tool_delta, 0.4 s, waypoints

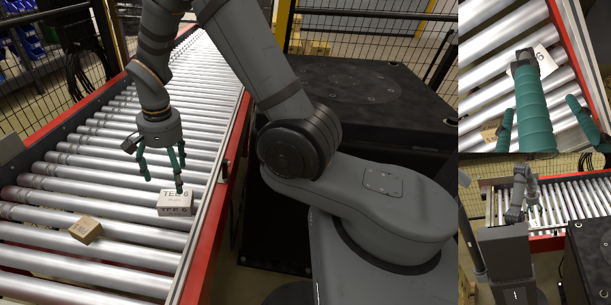R -155 486 492, 1 100 -1, 100 -1 7, 106. Base. Camera 622, 1 63 78, 100 -2 0

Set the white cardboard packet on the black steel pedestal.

R501494566502501508500
